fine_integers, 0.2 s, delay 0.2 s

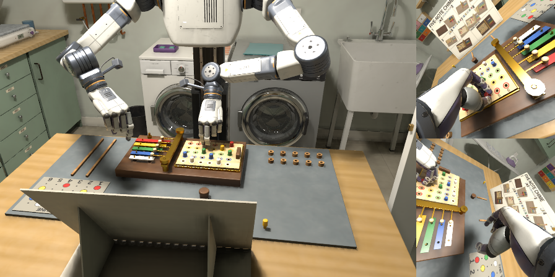R 559 -180 1022, 0 1 -100, 54 84 0, 30, tips 15 16 124, 15 77 125, 6 44 74, -10 40 66, -22 39 59. L 391 43 917, 2 0 -100, -100 3 -2, 3, tips 14 -37 124, 24 -52 125, 5 -57 125, -10 -43 56, -22 -42 51. Base. Camera 1418 181 1490, -87 -11 -48, -12 99 -2
55858,-18048,102178,-8778,-30134,-71,2986,1538,1574,12382,1508,7747,12512,645,4373,7403,-973,3999,6601,-2159,3893,5933,39106,4337,91657,-21799,22423,-288,259,1413,-3696,12418,2358,-5231,12545,545,-5679,12524,-981,-4288,5605,-2161,-4188,5075,0,0,0

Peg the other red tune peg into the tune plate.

55855,-18063,102203,-8779,-30135,-74,2953,1584,1568,12385,1511,7753,12510,646,4336,7335,-977,4020,6588,-2140,3930,5924,39106,4336,91557,-21814,22413,-288,486,1405,-3468,12429,2358,-5438,12542,544,-5887,12534,-999,-4273,5593,-2106,-4148,5103,2,-9,-5
